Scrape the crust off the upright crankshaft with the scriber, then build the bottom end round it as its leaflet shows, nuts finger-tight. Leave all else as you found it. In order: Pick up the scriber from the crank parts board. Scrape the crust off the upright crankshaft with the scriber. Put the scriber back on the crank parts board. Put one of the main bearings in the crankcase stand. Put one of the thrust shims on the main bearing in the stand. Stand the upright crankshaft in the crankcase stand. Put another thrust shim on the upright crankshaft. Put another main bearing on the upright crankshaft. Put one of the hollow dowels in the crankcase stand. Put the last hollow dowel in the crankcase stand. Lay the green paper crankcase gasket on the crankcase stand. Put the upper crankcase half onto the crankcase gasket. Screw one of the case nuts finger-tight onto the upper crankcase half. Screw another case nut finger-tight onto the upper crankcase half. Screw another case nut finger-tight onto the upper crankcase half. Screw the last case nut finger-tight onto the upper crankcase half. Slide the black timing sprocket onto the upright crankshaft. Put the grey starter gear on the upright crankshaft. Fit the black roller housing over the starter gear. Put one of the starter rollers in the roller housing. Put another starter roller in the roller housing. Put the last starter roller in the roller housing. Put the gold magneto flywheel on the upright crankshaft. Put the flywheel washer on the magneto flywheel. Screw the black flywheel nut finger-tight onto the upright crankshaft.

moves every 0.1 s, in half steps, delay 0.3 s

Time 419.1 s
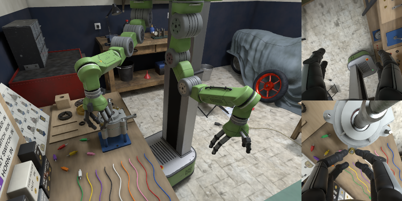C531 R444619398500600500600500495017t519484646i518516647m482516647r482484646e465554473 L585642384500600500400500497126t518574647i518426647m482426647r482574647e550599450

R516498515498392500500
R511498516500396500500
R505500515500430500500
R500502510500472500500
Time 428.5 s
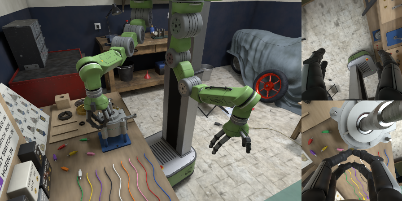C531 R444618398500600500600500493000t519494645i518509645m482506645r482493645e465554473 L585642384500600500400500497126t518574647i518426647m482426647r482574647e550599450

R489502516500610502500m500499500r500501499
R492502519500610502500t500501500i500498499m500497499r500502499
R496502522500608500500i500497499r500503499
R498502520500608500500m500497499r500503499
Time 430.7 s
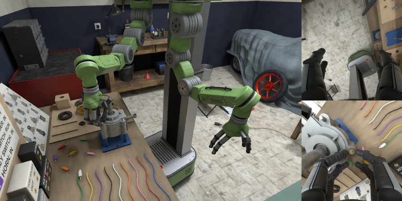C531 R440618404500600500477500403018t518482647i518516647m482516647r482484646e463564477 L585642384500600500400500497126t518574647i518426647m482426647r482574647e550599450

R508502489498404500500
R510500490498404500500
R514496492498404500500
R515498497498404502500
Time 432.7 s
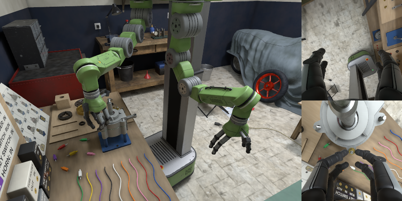C531 R442620399500600500586500448017t518484647i518516647m482516647r482484647e464555473 L585642384500600500400500497126t518574647i518426647m482426647r482574647e550599450

hold
hold
R501496506
hold
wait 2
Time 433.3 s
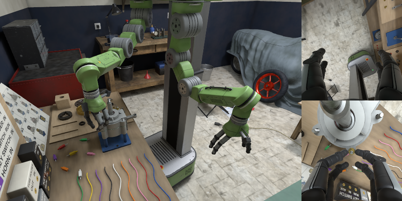C531 R442620399500600500584500445017t518484647i518516647m482516647r482484647e464555473 L585642384500600500400500497126t518574647i518426647m482426647r482574647e550599450

Rt500504500i500496500m500496500r500503500
Rt500505500i500494500m500495500r500505500
Rt500505500i500494500m500495500
Rt500501499i500497498m500498499r500501499
Rt500511495i500483492m500486493r500514493
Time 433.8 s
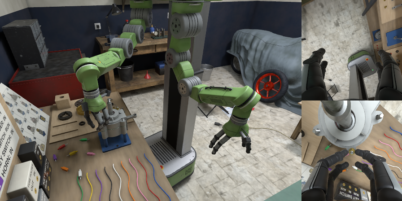C531 R442619399500600500584500445015t518485647i518515647m482515647r482485647e464555473 L585642384500600500400500497126t518574647i518426647m482426647r482574647e550599450

Rt500518490i500473485m500476486r500524487
Rt500519490i500472484m500477487r500522487
R499496504498504502500t500519491i500471485r500520489
R499496506498516502500t500519490i500471484m500479488r500521488
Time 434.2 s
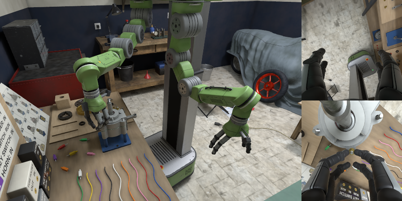C531 R442619399500600500584500445009t518488646i518513647m482508645r482491645e464555473 L585642384500600500400500497126t518574647i518426647m482426647r482574647e550599450

R494496509500550500500t500520490i500470483m500478488
R492496513500584500500i500470484
R490506521502602500500t500513494i500478488m500481489r500518490
R494512521502596498500t500508496i500484492m500486492r500514493
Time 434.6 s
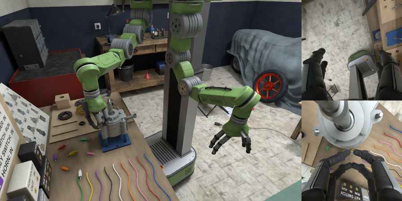C531 R442619399500600499578500438000t518493644i518509645m482503643r482496642e464557474 L585642384500600500400500497126t518574647i518426647m482426647r482574647e550599450

R497512516502560500500t500506498i500487494m500489495r500510496
R500512510500522500500
hold
Ri500487494
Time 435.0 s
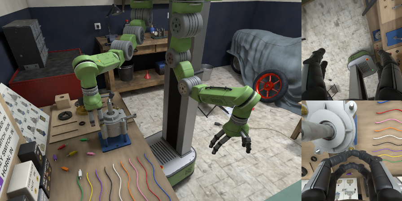C531 R440618401500600499530499404000t518496643i518505644m482504643r482496643e463559475 L585642384500600500400500497126t518574647i518426647m482426647r482574647e550599450

Rt501503499i500490496m500491496r500508497
Rt501499500i500495498m500497498r500503498
Rt501493502i500504501m500506501r500494501
R503512507t500489503i500510502m500511502r500490502
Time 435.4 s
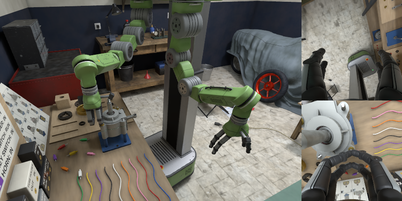C531 R440618402501600499520499402000t518496643i518506644m482504644r482495644e463560476 L585642384500600500400500497126t518574647i518426647m482426647r482574647e550599450

Rt500490503i500511503r500491502
Rt500494502i500510504r500494502
Rt500498501i500504502r500497501
Ri500501500
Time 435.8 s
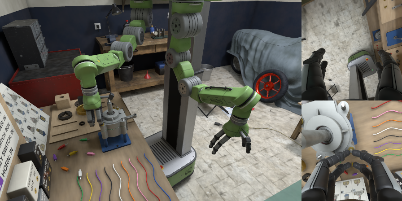C531 R440618402501600499520499402008t518487645i518511645m482512646r482488645e463561476 L585642384500600500400500497126t518574647i518426647m482426647r482574647e550599450

Ri500499499
hold
Ri500499500
hold
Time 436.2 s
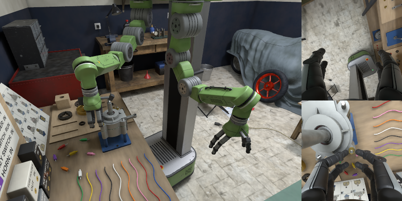C531 R440619402500600500520500402016t518486646i518517647m482516646r482484646e463561476 L585642384500600500400500497126t518574647i518426647m482426647r482574647e550599450

hold
hold
hold
hold
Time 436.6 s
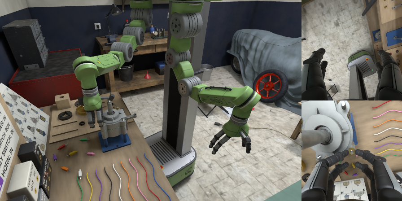C531 R440619402500600500520500402014t518486646i518516647m482516646r482484646e463561476 L585642384500600500400500497126t518574647i518426647m482426647r482574647e550599450

hold
hold
hold
hold
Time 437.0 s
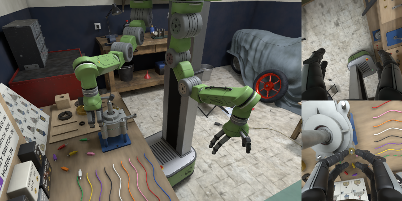C531 R440619402500600500520500402014t518486646i518516647m482516646r482484646e463561476 L585642384500600500400500497126t518574647i518426647m482426647r482574647e550599450

hold
hold
R504500499500464500500
R505500493500428500500
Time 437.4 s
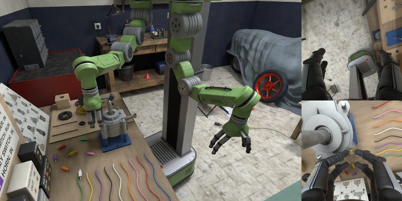C531 R440619402500600500520500402014t518486646i518516647m482516646r482484646e463561476 L585642384500600500400500497126t518574647i518426647m482426647r482574647e550599450

R508498491500410500500
R510496492498408502500
R511496494498408502500
R511498498500416500500
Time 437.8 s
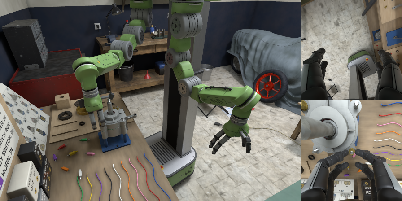C531 R441620400500600500558500418016t518484646i518516647m482516646r482484646e463558474 L585642384500600500400500497126t518574647i518426647m482426647r482574647e550599450

R506496499500446500500
hold
hold
hold
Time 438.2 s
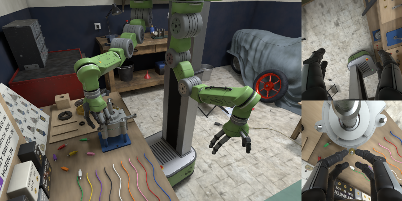C531 R442619399500600500591500459016t518484647i518516647m482516646r482484646e464556473 L585642384500600500400500497126t518574647i518426647m482426647r482574647e550599450

R501498504t500505500i500495500m500496500r500505500
hold
Rt500505500i500495500m500496500r500505500
Rt500504498i500494497m500496498r500505498
Rt500512494i500481491m500484493r500516492
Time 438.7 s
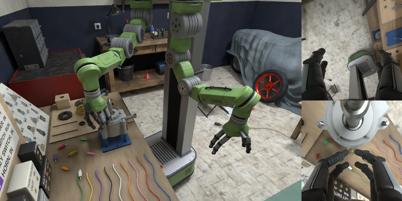C531 R443619399500600500593500463012t518487647i518514647m482514646r482486647e464555473 L585642384500600500400500497126t518574647i518426647m482426647r482574647e550599450

Rt500519490i500472485m500476487r500524486
Rr500520489
R499496504500504500500
R497496506500528500500t500518491
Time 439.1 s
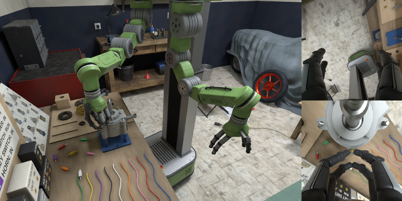C531 R443620399500600500593500462008t518489646i518512646m482506644r482495644e464555473 L585642384500600500400500497126t518574647i518426647m482426647r482574647e550599450

R492496511500566500500
R489498514500594500500m500482490r500518490
R489498516500604500500
R493498515500582500500t500516492i500476488m500483491r500517491
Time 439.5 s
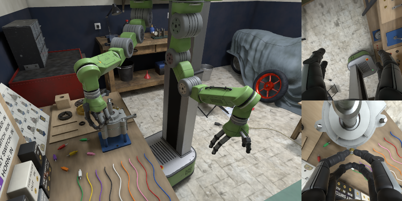C531 R442620399500600500587500450007t518489646i518512646m482506643r482495643e464555473 L585642384500600500400500497126t518574647i518426647m482426647r482574647e550599450

R498498510500542500500i500476488m500483491r500516491
Rt500516492i500476488m500483491r500516491
Rt500516493i500476488m500484492r500516492
Rt500515493i500477488r500515492
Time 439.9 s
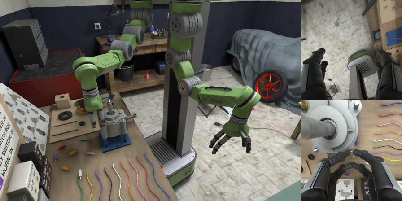C531 R440619401500600500541500409006t518490646i518511646m482506643r482496643e463559475 L585642384500600500400500497126t518574647i518426647m482426647r482574647e550599450

Rt500508496i500488495m500492496r500508496
R499498504t500501500i500499500m500499500r500501500
Rt500500499i500501500m500501500r500499500
Rt500499500i500501500m500501500r500499500
Rt500499499i500501499m500501499r500498499
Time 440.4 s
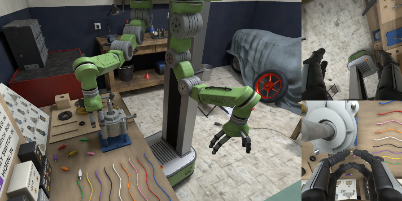C531 R440619401500600500540500408008t518488646i518512647m482506644r482495644e463559475 L585642384500600500400500497126t518574647i518426647m482426647r482574647e550599450

Rt500498499i500502499m500502499
hold
Ri500501500r500499500
Rt500500501m500503502r500496502
Rt500499501m500505502r500494502
Rm500505502r500494502
hold
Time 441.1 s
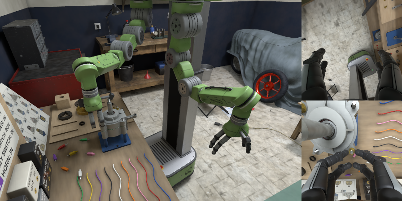C531 R440619401500600500540500408015t518485646i518516646m482509643r482492643e463559475 L585642384500600500400500497126t518574647i518426647m482426647r482574647e550599450

Rm500502501r500497501
hold
Rm500501501
hold
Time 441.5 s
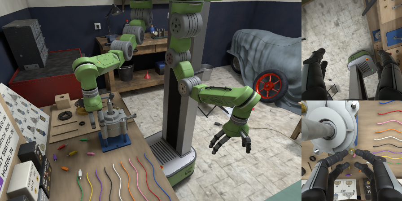C531 R440619401500600500540500408016t518484646i518516646m482515646r482485646e463559475 L585642384500600500400500497126t518574647i518426647m482426647r482574647e550599450

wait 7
R504498499500460500500
R509498494500420500500
R512496492498400500500
R513498494498398500500
R515498497498398502500
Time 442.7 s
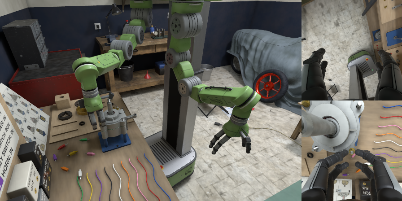C531 R440620400500600500556500417016t518484647i518516646m482516647r482484646e463558474 L585642384500600500400500497126t518574647i518426647m482426647r482574647e550599450

R514498499500406500500
R509498504500440500500
hold
R503500505500496500500
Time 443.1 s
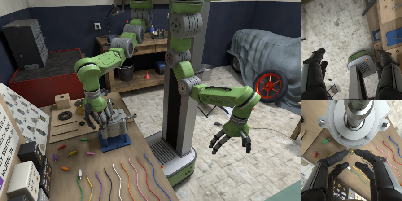C531 R443620398500600500597500475016t518484647i518516646m482516647r482484646e464555473 L585642384500600500400500497126t518574647i518426647m482426647r482574647e550599450

hold
R501498504
Rt500503500i500498500m500497500r500502500
Rt500505500i500495500m500494500r500504500
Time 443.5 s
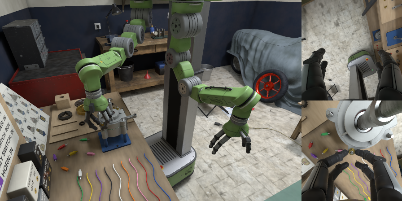C531 R444620398500600500600500494016t518484647i518516646m482516647r482484646e465555473 L585642384500600500400500497126t518574647i518426647m482426647r482574647e550599450

Rt500505500
Rt500501500i500498500r500504500
Rt500505498i500492497m500492497r500506498
Rt500515493i500478490m500480490r500519491
Rt500522488i500469482m500473483r500526484
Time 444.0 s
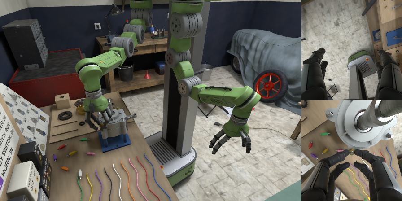C531 R444620398500600500600500493011t518487647i518514647m482511647r482487646e465554473 L585642384500600500400500497126t518574647i518426647m482426647r482574647e550599450

R499496504498504500500t500519490i500473485m500480487r500520488
R499496504498514500500t500518491i500475487m500481489r500519490
R493496505500548500500t500517492m500482491r500518491
R488496508500584500500i500476488m500483491r500517491
